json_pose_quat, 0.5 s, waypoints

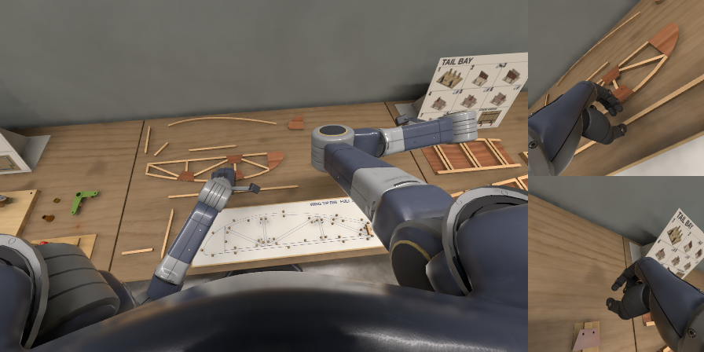R 467 -522 152, 0 0 -100, 91 -42 0, 6, tips 15 32 124, 16 62 126, 6 44 75, -10 40 66, -21 39 60. L 398 83 48, 0 0 -100, -100 1 0, 21, tips 15 -28 125, 23 -65 125, 7 -64 125, -10 -40 67, -21 -39 60. Base. Head -6 63. Camera 96 -7 716, 45 -4 -89, -10 -100 0
{"right": {"position": [0.467, -0.522, 0.152], "rotation": [0.000, -0.843, -0.537, 0.000], "gripper": 0.006, "thumb": [0.015, 0.032, 0.124], "index": [0.016, 0.062, 0.126], "middle": [0.006, 0.044, 0.075], "ring": [-0.010, 0.040, 0.066], "little": [-0.021, 0.039, 0.060]}, "left": {"position": [0.398, 0.083, 0.048], "rotation": [0.000, -0.704, 0.710, 0.002], "gripper": 0.021, "thumb": [0.015, -0.028, 0.125], "index": [0.023, -0.065, 0.125], "middle": [0.007, -0.064, 0.125], "ring": [-0.010, -0.040, 0.067], "little": [-0.021, -0.039, 0.060]}, "base": [0.000, 0.000, 0.000], "head": [-0.099, 1.099]}

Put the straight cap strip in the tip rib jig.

{"right": {"index": [0.015, 0.062, 0.126], "ring": [-0.010, 0.040, 0.065], "little": [-0.021, 0.039, 0.059]}, "left": {"position": [0.395, 0.082, 0.015], "rotation": [-0.001, -0.704, 0.710, -0.004], "thumb": [0.015, -0.029, 0.124]}}
